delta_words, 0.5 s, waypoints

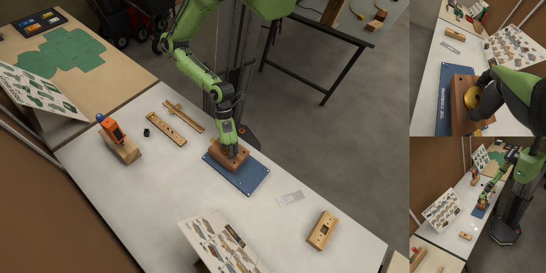R 97 709 412, 0 100 0, 21 0 -98, 61, tips 15 9 124, 24 84 125, 6 85 126, -10 41 58. Base. Camera 806, 0 84 54, 100 -1 0

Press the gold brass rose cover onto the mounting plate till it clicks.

R up 4 away 1 tipaway 0 close 15t501508500i500495500m500496500r500500500 B500500500
